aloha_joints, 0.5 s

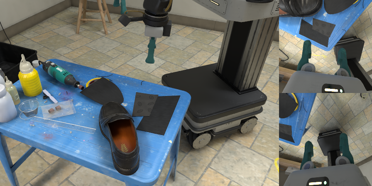R joints -17 39 4 87 -3 55 22, 505 -18 728, 0 0 -100, 0 -100 0, 72. L joints 22 40 10 92 -3 46 -40, 514 287 696, 6 -5 -100, -46 -89 2, 72. Torso joints 435. Camera 800 888 1051, -31 -73 -61, -93 38 1
[0.392, 0.699, 0.170, 1.601, -0.061, 0.806, -0.705, 1.00, -0.296, 0.674, 0.068, 1.511, -0.053, 0.958, 0.379, 1.00, 0.435]

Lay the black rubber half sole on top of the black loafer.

[0.324, 0.988, 0.235, 1.316, -0.129, 0.779, -0.884, 1.00, -0.296, 0.674, 0.068, 1.511, -0.053, 0.958, 0.379, 1.00, 0.435]
